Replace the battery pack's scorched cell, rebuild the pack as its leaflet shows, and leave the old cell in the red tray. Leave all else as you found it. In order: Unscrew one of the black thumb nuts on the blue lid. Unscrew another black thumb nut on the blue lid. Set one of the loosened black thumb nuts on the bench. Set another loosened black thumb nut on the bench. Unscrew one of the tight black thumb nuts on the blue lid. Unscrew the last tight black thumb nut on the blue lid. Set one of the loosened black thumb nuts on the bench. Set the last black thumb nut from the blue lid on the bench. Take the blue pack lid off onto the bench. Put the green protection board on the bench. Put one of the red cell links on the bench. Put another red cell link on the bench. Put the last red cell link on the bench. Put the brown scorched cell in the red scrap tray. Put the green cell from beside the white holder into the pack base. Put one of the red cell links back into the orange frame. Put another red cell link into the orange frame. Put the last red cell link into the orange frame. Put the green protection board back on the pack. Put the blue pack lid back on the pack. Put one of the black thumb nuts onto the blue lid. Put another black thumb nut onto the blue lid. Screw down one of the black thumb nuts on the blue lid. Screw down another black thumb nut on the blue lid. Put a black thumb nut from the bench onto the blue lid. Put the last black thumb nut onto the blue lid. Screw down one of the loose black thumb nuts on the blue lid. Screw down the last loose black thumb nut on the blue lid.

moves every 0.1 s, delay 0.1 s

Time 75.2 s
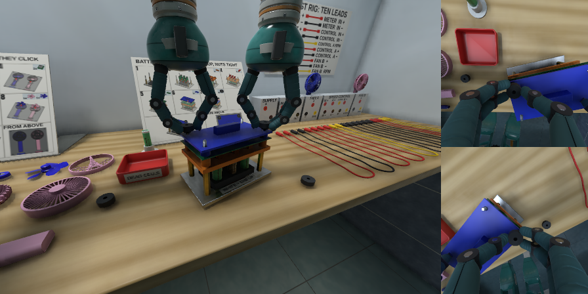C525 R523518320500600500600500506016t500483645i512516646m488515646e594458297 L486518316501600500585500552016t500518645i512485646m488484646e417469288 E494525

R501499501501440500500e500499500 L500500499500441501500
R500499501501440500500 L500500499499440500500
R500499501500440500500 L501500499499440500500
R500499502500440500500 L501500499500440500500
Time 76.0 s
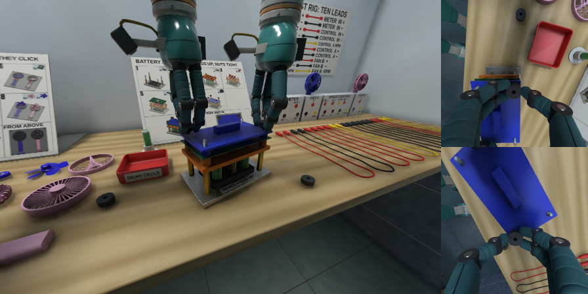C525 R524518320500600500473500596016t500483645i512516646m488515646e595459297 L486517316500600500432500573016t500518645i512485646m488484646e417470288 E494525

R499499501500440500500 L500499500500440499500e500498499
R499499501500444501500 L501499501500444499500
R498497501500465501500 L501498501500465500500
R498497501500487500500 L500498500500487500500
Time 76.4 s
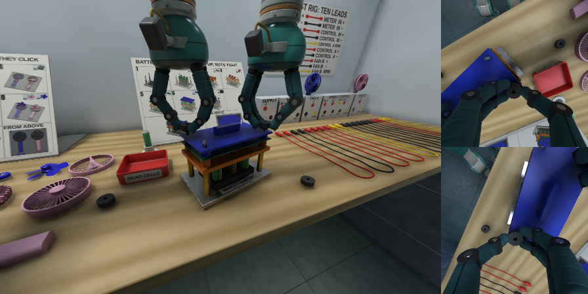C525 R524518321500600500411500546016t500483645i512516646m488515646e595460297 L486518316500600500400500499016t500518645i512485646m488484646e417470288 E494525

hold
L500499501500500500500
Lt500492497i500504498m500505498
hold
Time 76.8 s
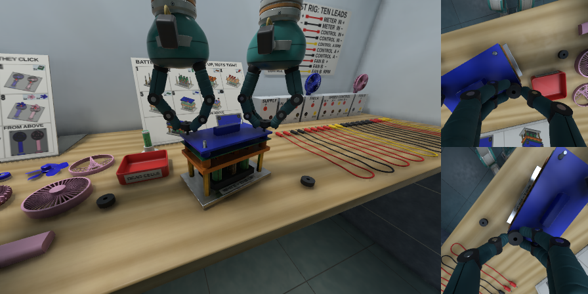C525 R524517321500600500409500541016t500483645i512516646m488515646e594460297 L486517316500600500400500494016t500518645i512485646m488484646e417470288 E494525

R499497500 L500498500t500490497i500506498m500507498
R499488500500502501500 L500489500500501500500t500488496i500507498m500508498
R500480501500507501500 L498480499500506500500
R505483503500522500500t500509496i500494498m500495498 L494483493500521500500t500492497i500506498m500506498e491480498
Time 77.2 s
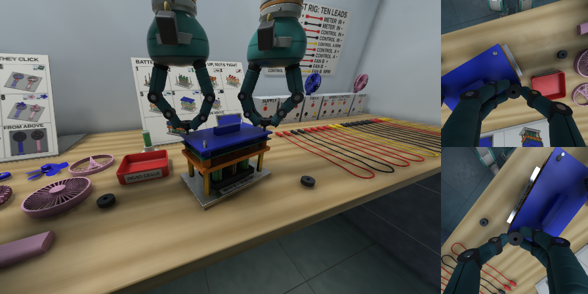C525 R523514321499600500410500543015t500483645i512516646m488515646e595458297 L486514316500600500400500496016t500517645i512484646m488483646e417467288 E494525

R509491503500538500500t500507498i500495499m500497499 L489492486500536500500t500493498m500507498e484484495
R511496504500546500500 L487498484500544500500e482494493
R512498505500548500500t500508497i500493498m500495498 L486500484500547500500t500491497i500507498m500509497
R512501506500548500500t500509496i500492497m500494497e508494495 L486502484499548500500t500489496i500508497
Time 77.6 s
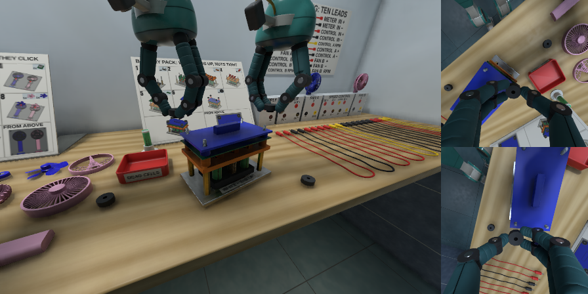C525 R527510322500600500446499584016t500483645i512517646m488516646e598455295 L481510310500600501412500548017t500518646i512484646m488483646e410463286 E494525

R511503506499548500500t500511496i500491497m500493497 L486503484499548500500m500509497
R511502506500549500500t500510496 L486505485500548500500
R512503505500548500500 L486508485500547500500
R512503505500548500500 L486512484500547500500
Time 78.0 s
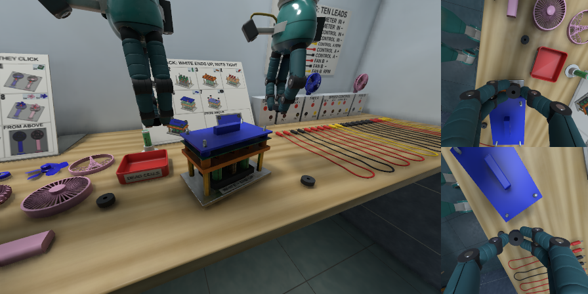C525 R532511325500600500515500599015t500484645i512517646m488516645e601454293 L475512303500600500465500594016t500517646i512485646m488483646e403465282 E494525

R512504505500549500500 L486515483500548500500
R511506506500549500500e506498496 L486519483500548500500
R511509507500548500500e504497497 L486522484500548501500
R511512507500548500500 L485526484500548501500
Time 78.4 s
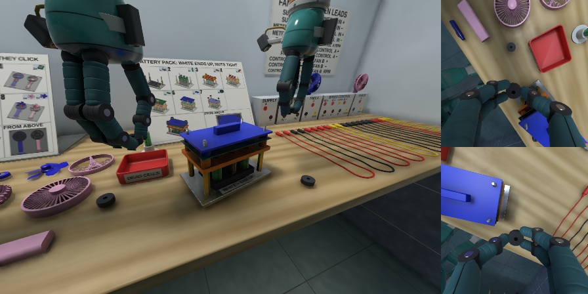C525 R537513327500600500577500564015t500484645i512517646m488516645e604454292 L469519296500600500534500594016t500517646i512485646m488483646e396470277 E494525

R511515506500549500500 L485529484499548500500
R511521505500548500500 L486530484499547500500
R510529505500546500500 L487530486500546500500
R509538504500541500500 L489526489500539500500
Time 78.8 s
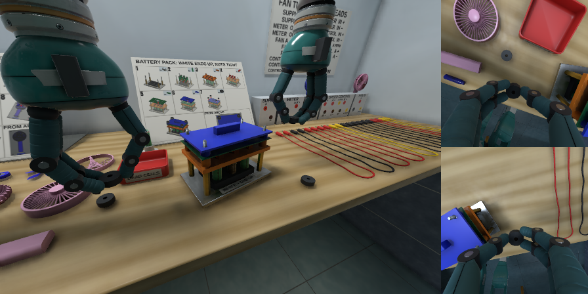C525 R542521330500600500600500498015t500484645i512517646m488516645e606458291 L463532289500600500587500549016t500517646i512485646m488483646e390476271 E494525

R507542503500534500500 L492519493500528500500e492503492
R504536502500525500500 L497511496500515499500
R502526501500516500500t500506498i500494498m500496499 Lt500491497i500506498
R501514501500508500500 L500500500500501500500t500493497i500505498m500507497
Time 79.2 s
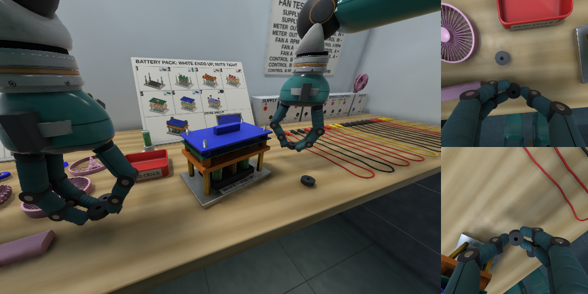C525 R545537331500600500589500454015t500484645i512517646m488516645e606465291 L460539287500600500599500516016t500517646i512485646m488483646e387477269 E494525

hold
hold
Li500504499
R499501500 L500501500
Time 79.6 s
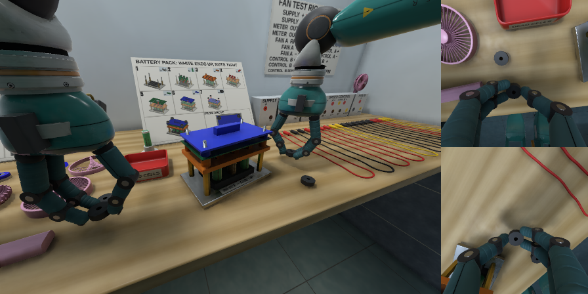C525 R545539331500600499587500450016t500483645i512517646m488516646e606465291 L460539287500600500599500516017t500518645i512485646m488483646e387477269 E494525

R499506500 L500507500
R500511500 L500513500
R500513500 L501514500
R500512500t500505498i500495498m500497499 L501513500t500494499i500504499m500505499
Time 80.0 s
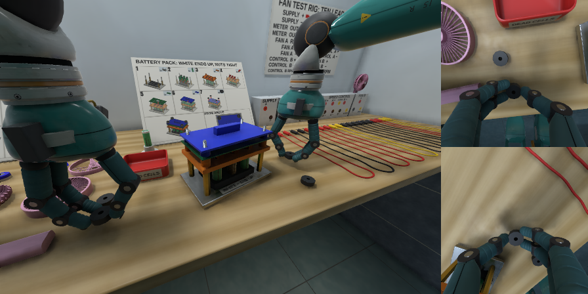C525 R545542331500600500587500451016t500483645i512517646m488516646e605467291 L460542287500600500599500516017t500518645i512485646m488483646e388479269 E494525

R500508500t500502500i500498500m500499500 L501508500t500498500i500501500m500502500
Rt500499500i500501500m500501500 Lt500501500i500499500m500499500
Rt500498500i500502500m500502500 Lt500502500i500498500m500498500
Rt500497500i500503500m500504500 Lt500503499i500497499m500497499
